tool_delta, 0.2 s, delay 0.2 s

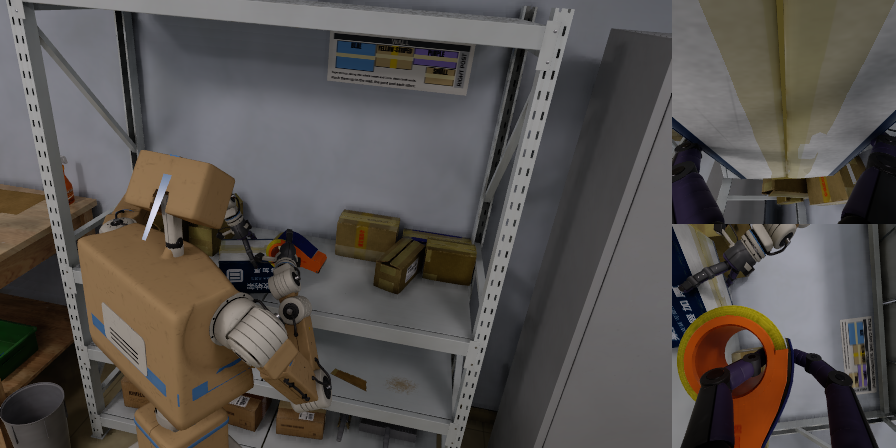R -96 679 1294, -6 -4 100, 16 -99 -3, 20, tips 0 -23 145, 0 14 146. L -221 865 1518, 47 88 8, -16 -1 99, 126, tips 0 95 132, 0 -93 134. Base. Camera 976, 3 43 90, 100 -7 0

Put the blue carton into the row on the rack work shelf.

R501500500500500500485t500530486i500464479 L563518469500501499500t500479511i500536515 B500500500
